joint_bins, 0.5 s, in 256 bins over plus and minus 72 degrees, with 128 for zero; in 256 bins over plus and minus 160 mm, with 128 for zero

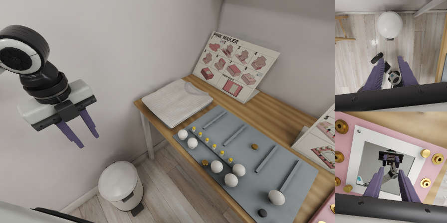R joints 13 110 -56 94 -68 49 19, 256 -625 76, 0 0 -100, -59 -81 0, 38. L joints 102 77 -93 133 98 -95 -64, 319 302 224, 0 0 -100, 86 -51 0, 36. Torso joints 373. Base. Camera 148 19 583, 67 16 -73, 23 -97 0

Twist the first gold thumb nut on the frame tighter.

127 132 131 150 114 124 117 75 128 128 128 128 128 128 128 71 128 128 128 128
